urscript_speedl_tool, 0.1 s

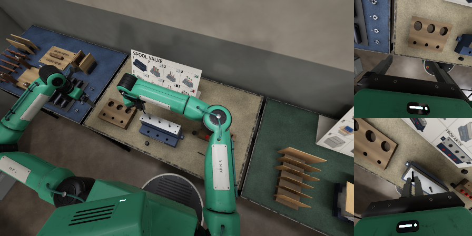R -234 749 384, -1 100 0, 93 0 36, 9. L -531 710 411, 0 100 0, 91 0 -40, 110. Base. Camera 942, -6 92 39, 100 7 0

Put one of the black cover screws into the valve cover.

speedl(in_tool([-0.003, -0.002, 0.034, 0.00, 0.00, 0.00]), a=5) # right
rq_move(255) # right
speedl(in_tool([0.000, 0.000, 0.000, 0.00, 0.00, 0.00]), a=5) # left
rq_move(0) # left
set_base([0.000, 0.000, 0.00])
